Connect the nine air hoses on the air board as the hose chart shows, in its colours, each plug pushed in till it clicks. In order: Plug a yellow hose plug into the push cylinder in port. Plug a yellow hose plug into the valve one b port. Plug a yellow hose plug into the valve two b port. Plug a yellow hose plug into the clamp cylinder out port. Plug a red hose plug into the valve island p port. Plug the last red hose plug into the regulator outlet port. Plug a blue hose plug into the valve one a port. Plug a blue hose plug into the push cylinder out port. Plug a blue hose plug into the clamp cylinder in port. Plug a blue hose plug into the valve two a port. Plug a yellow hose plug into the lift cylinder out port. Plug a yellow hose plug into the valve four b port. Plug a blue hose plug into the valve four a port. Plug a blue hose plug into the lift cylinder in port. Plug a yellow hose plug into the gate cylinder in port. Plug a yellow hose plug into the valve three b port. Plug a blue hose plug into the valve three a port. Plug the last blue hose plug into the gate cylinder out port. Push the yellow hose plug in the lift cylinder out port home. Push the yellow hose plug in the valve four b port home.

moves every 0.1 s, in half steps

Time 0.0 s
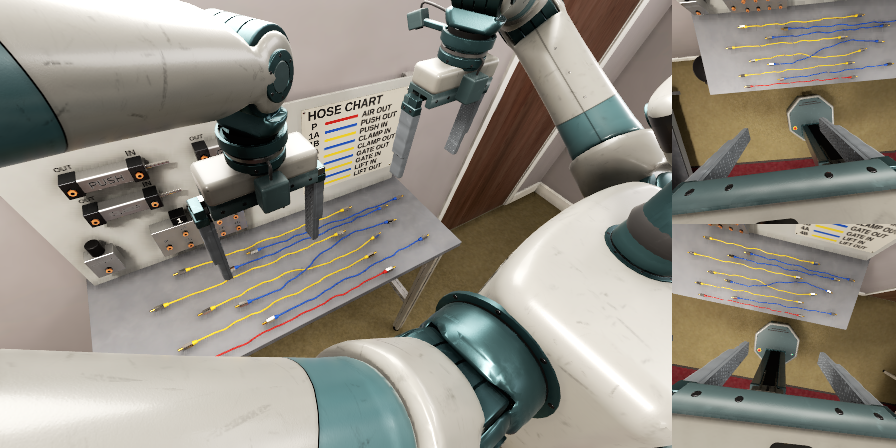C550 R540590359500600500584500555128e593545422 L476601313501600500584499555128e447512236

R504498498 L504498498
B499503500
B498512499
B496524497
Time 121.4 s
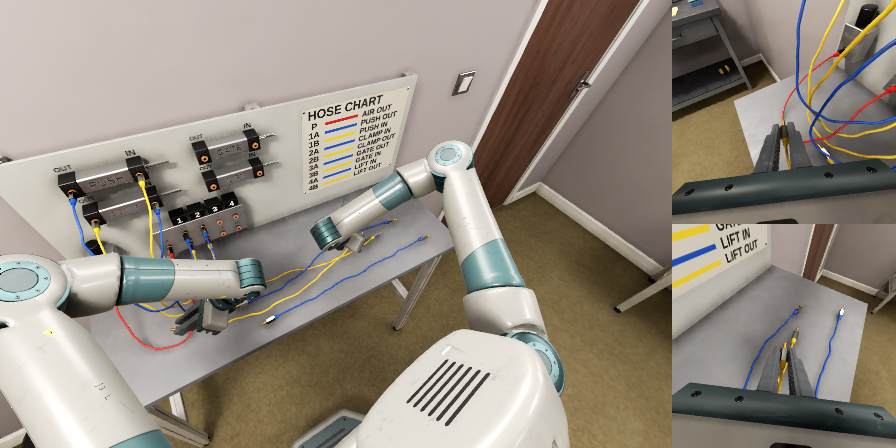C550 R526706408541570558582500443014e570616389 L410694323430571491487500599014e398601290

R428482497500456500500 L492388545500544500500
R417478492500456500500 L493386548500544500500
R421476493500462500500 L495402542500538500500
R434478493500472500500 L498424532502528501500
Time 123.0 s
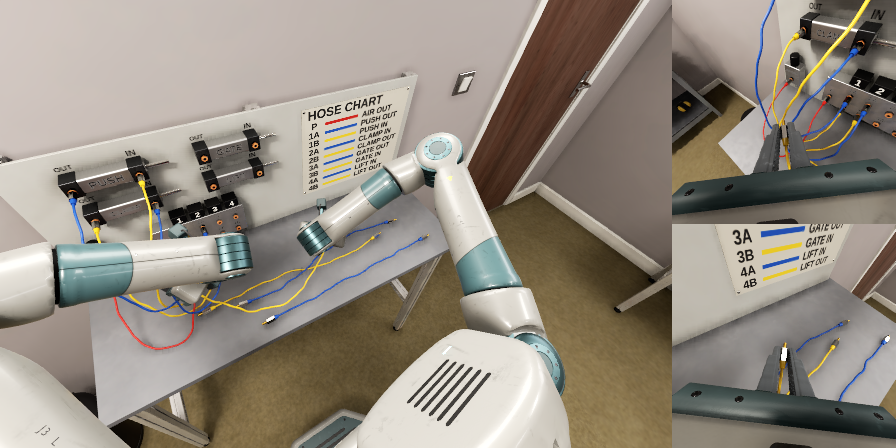C550 R500698407515570569598500480014e561610387 L409665336433571520528500596014e397582274

R365468487500456500500e438478481 L511416547500546500500e491466444
R356476485502452501500 L514426550502548501500e486478448
R354488484500452503500 L517436552502548501500e483488453
R354498484500452503500 L518452551502548501500e478498460
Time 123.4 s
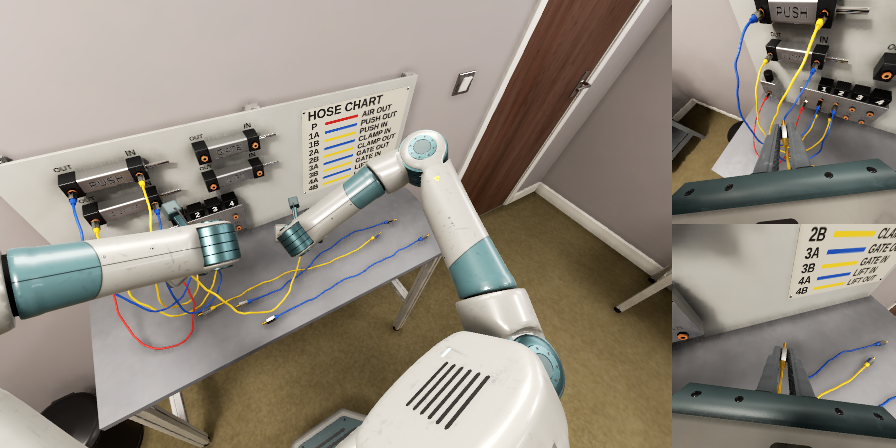C550 R476695404496570571600500506014e550607383 L411654345440571537552500585014e395576265

R353506482499450502500 L518462551502548501500e476506463
R354512478500450500500 L519474546500548500500e470514463
R353518472500450500500 L519482541501548498500e469520462
R361520466500454503500 L516488531501548498500
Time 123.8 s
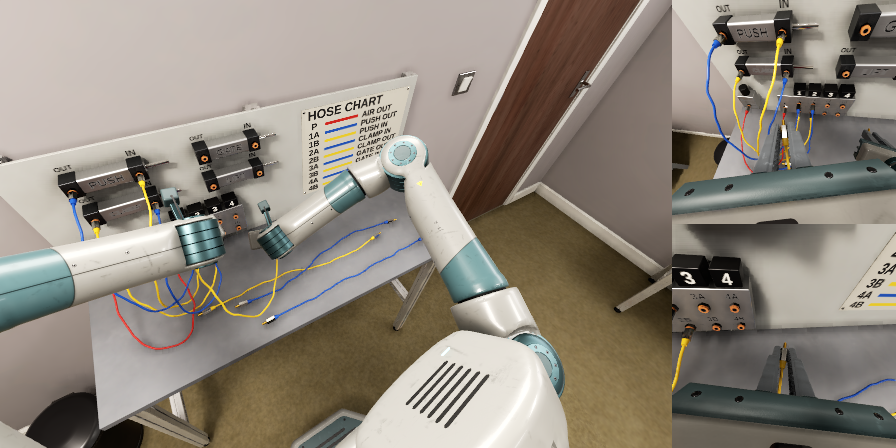C550 R453697401478571567595499532014e540609381 L414650352452571551573500568014e392577259

R373522463500458503500 L514492521503546500500
R395520468500466503500 L513496513502538501500
R428516478500476503500 L510498510500528500500
R458512489499486502500 L508500509500516500500
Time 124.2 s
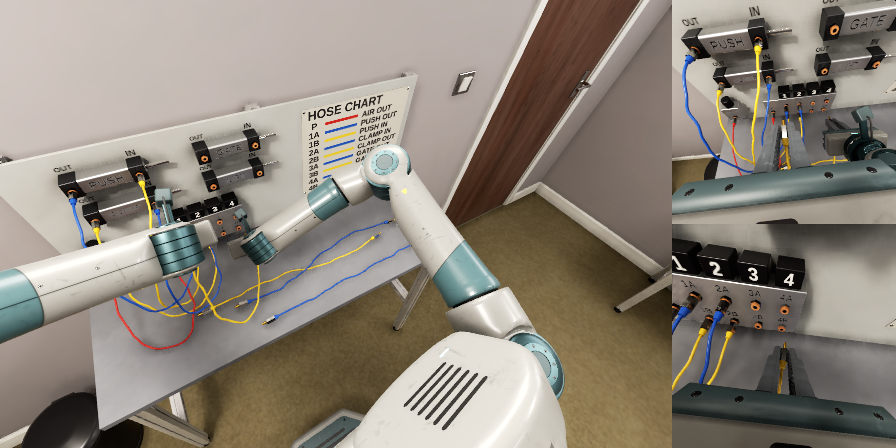C550 R436701396466570562587500548014e531613378 L415649355464571560586500552014e387581252

L508498506500508500500
hold
hold
hold
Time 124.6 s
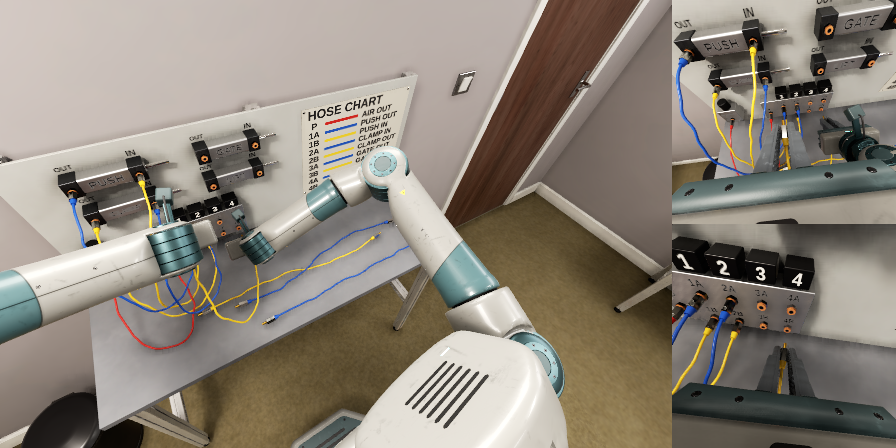C550 R434701396464571561586500550014e530614378 L415649355465571561587500550014e386582251

hold
hold
L503498500
R506498502
hold
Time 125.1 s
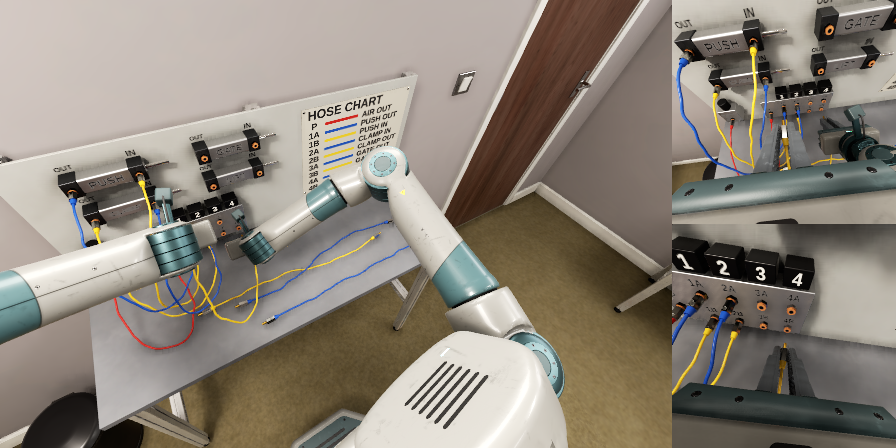C550 R434701396464571561587500550014e531614378 L415649355465571561587500550014e386582251

hold
hold
hold
R495496509
R489496520
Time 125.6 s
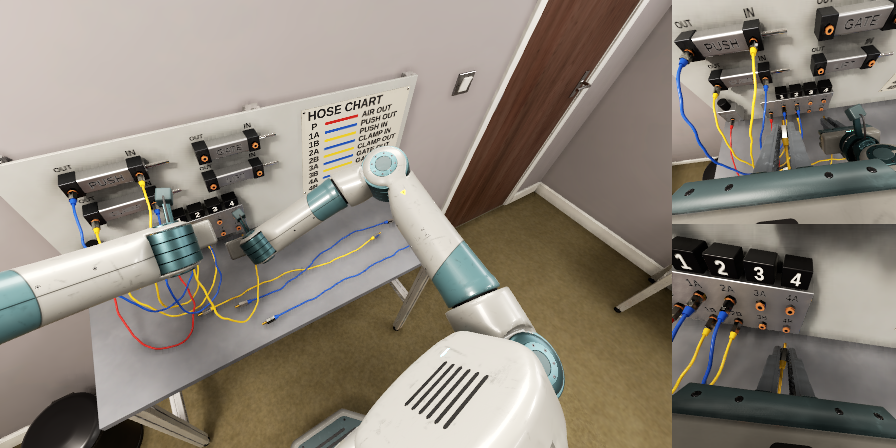C550 R435701396464571561587500550014e531614378 L415649356465571561587500550014e386582251

R486496527
R486498527
R490498523
R493498518
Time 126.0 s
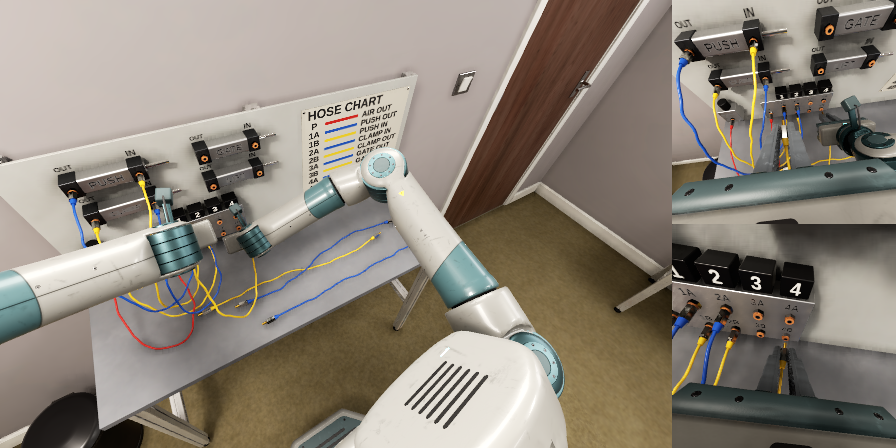C550 R432701401464571561587500550014e530615378 L415650356465571561587500550014e386582252

R496498515
R496498512
hold
hold
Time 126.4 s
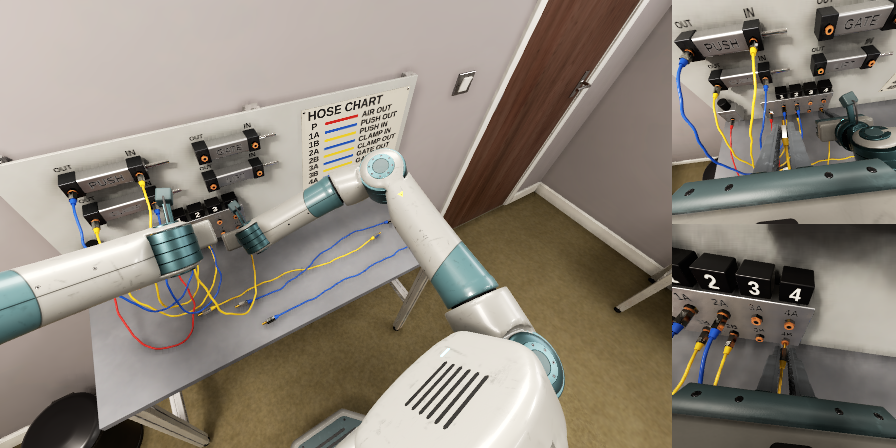C550 R431701403464571561586500550014e530616378 L415649355465571561587500550014e386582251

R503498502
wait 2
R500498510
R495498516
R491496524
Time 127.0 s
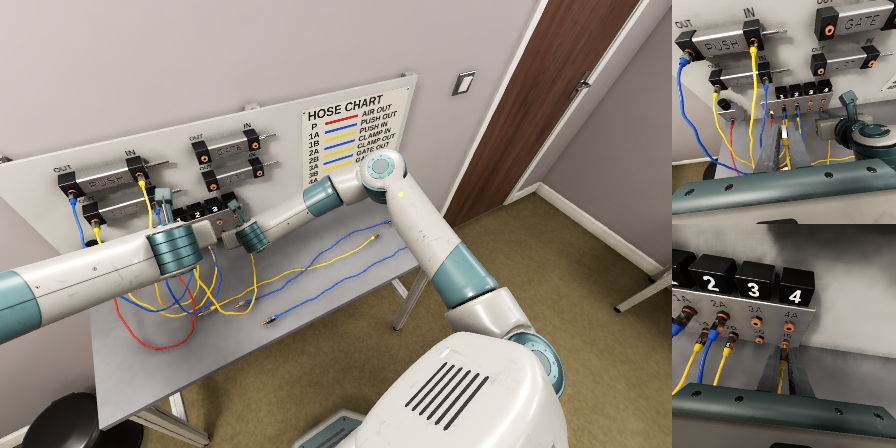C550 R430701404464571561586500550014e530616378 L415649355465571561587500550014e386582251

R491496524
R492496519
hold
R495496516
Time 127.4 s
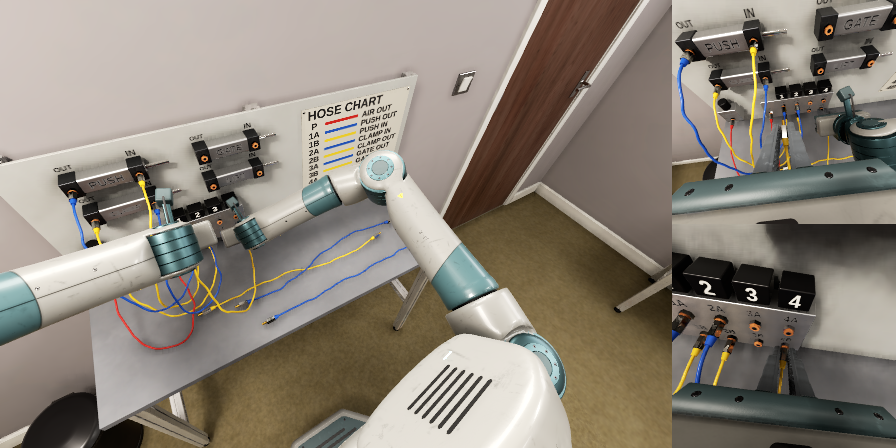C550 R429701405465572560586500550014e529617377 L416649355465571561587500550014e386582252

hold
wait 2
R498496509
R501496506504500501514
R501496506503500502513
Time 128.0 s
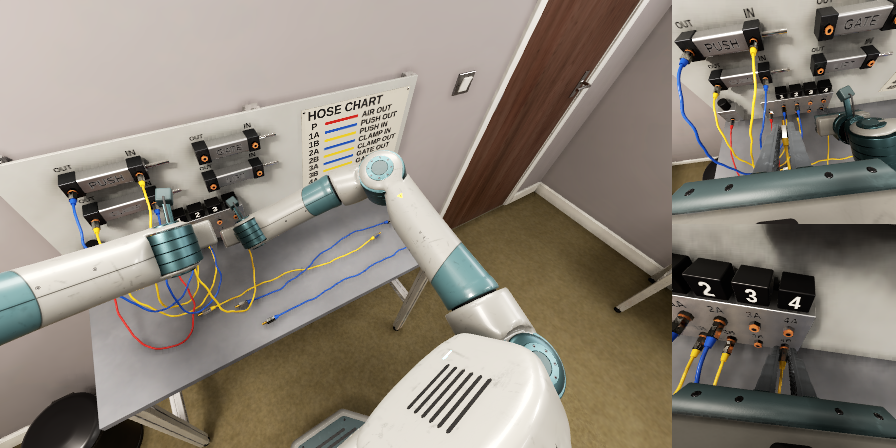C550 R429701406465571561587500550028e529617378 L415649355465571561587500550014e386582252

R501500498502500501500
hold
R505492494
R510482485
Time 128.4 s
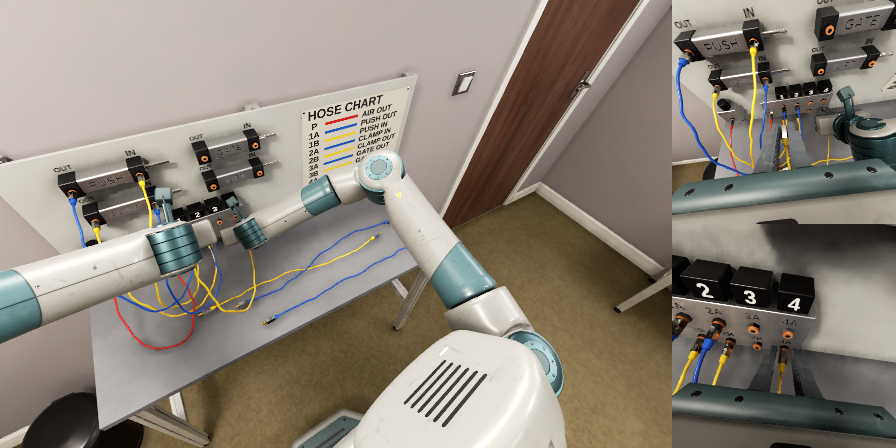C550 R429701406464571561587500550027e529616378 L415649356465571561587500550014e386582252

R520468472 L503498502
R531446455 L501496511
R542430441500498500500 L501494521
R551424439500496500500e538434500 L505488545
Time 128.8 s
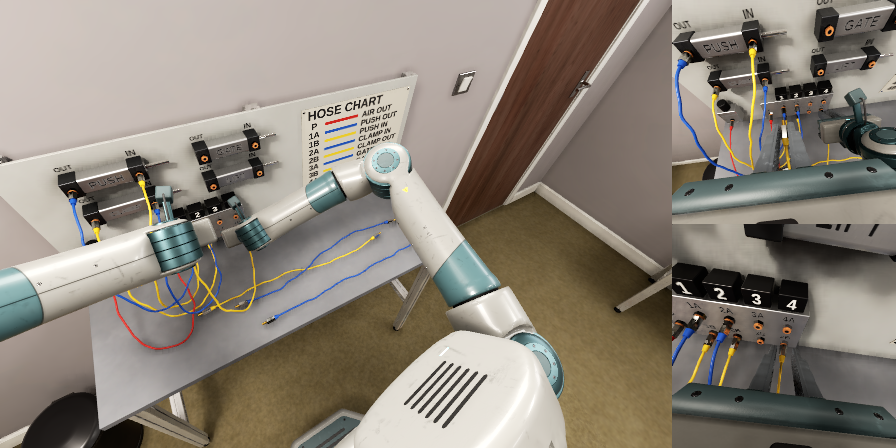C550 R433694400464570561586500550027e532611378 L415649357465571561587500550014e386582252

R562430447e547436502 L511486570
R583456476500506500500 L526494590
R600484506500516500500 L541508599
R611512535500526500500 L550516604e553508604
